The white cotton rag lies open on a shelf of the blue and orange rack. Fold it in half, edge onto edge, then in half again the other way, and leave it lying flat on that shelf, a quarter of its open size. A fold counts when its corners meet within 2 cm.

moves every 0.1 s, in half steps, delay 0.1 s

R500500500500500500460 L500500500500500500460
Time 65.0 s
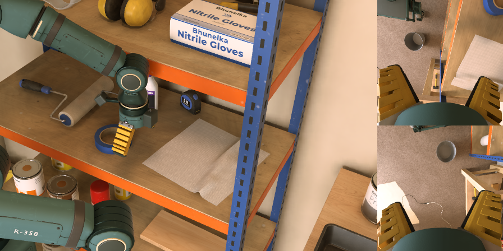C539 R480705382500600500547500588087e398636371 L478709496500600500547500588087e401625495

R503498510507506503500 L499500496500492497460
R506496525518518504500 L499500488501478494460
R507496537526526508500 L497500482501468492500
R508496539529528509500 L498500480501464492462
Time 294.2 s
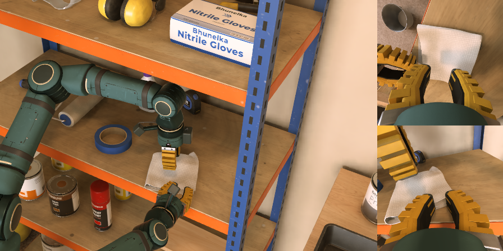C539 R507756500536515592593506463020e439724392 L500742517505600500515499599033e417701542

R504506512
R502510503
R500516500
R500516500
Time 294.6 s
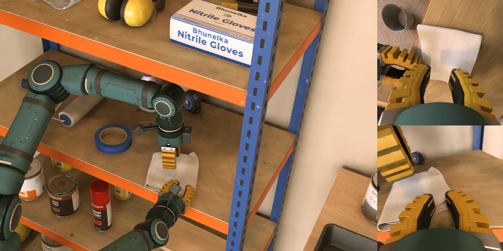C539 R508758502536514592593506463020e439726394 L500742517505600500515499599033e417701542

hold
hold
hold
hold
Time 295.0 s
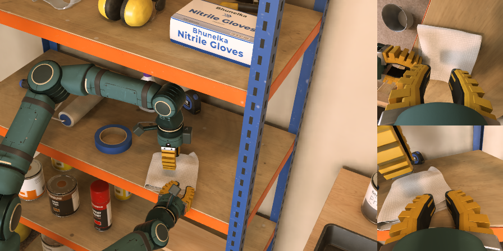C539 R508758502536513592593505463020e439727394 L500742517505600500515499599033e417701542

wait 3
R500512500497500500505
R498512501497498500500
R497512502498498501507
R495510504498496501500
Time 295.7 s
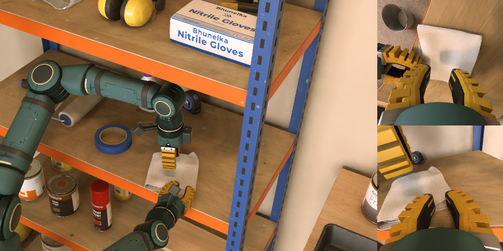C539 R507758502536513592593504463020e439726394 L500742517505600500515499599033e417701542

R492512503497496500509
R494512502497496500500
R494512502498496501503
hold
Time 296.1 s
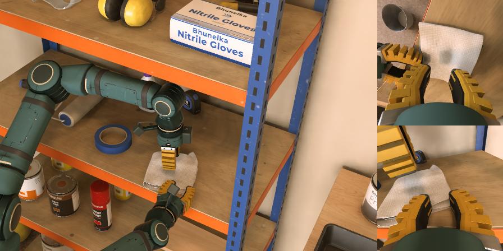C539 R506758502534513593594503466035e439726394 L500742517505600500515499599033e417701542

R495512504497498500500
hold
hold
hold
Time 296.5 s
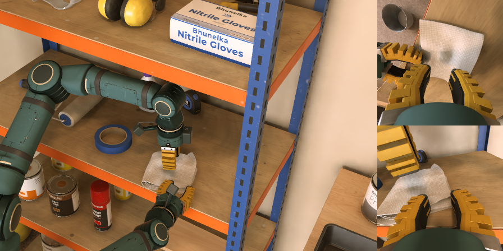C539 R506758502533513593594502466036e439725394 L500742517505600500515499599033e417701542

R498502501
R497494500
R495490489498498501500
R490486473498498501507
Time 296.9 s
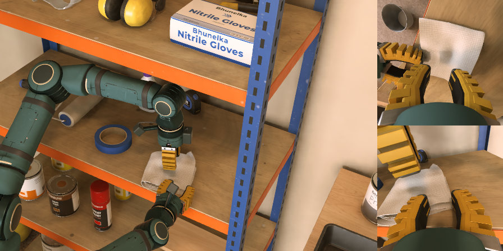C539 R505757502533514593594503467038e439724394 L500743517505600500515499599033e417701542

R490478448490498500500
R486472436483496500500
R492478451487496499500
R496492481
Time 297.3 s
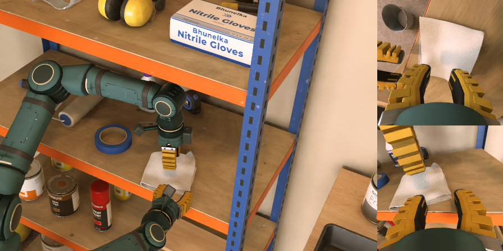C539 R503752491531521593595500468047e435712387 L500742517505600500515499599033e417701542

hold
hold
hold
hold
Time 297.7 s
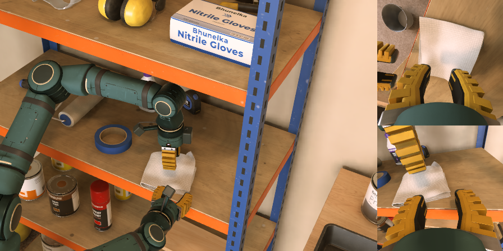C539 R503752491530521593595500469047e435712387 L500742517505600500515499599033e417701542

hold
R490502493500508500513 L497520500500502503490
R478504486500518500500 L493538497499504506500
R461516491497514502500 L495542496499504506500
R462514498497508502500e528654420 L498532497501502504500
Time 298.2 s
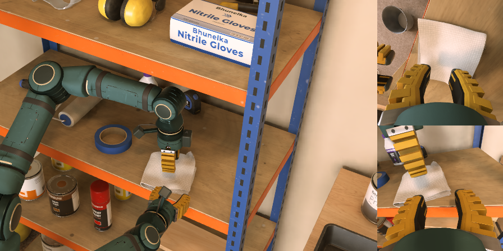C539 R500753489537522590592501462052e437721376 L499747517503600500516500599033e418703543

R479496488502510499500e521678433 L497524500
R496486474503516498500 L496524498500502503486e502512506
R494486477502514496500 L496522498
R491498494502508499500 L498528501
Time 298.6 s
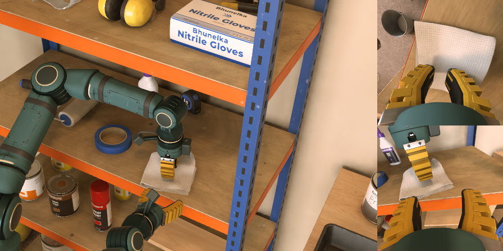C539 R496753487543522587590501455062e440745367 L499752516501600500517500598015e419704544

L501528502
L499524498
L499518498
R498500501 L500512500
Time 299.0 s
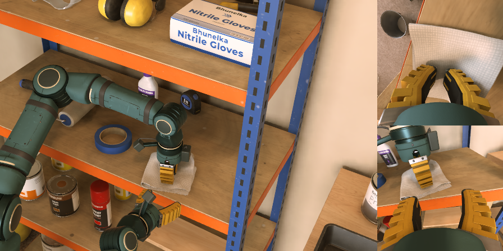C539 R495753486547521586588500452062e439750366 L499758516500600500518500598014e419707545

L500508500
hold
L501506502
hold
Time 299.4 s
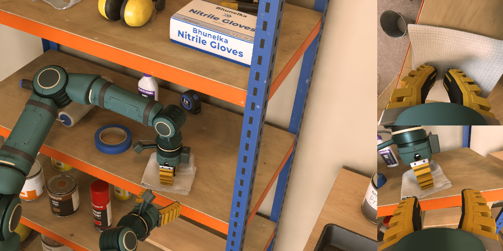C539 R495753486546521586588500452062e439750366 L499759516501600500518500598014e419707545

hold
L506506505501500502500
L511506509501504502500
L515506511501518502500
L517506513500530500500e515522507
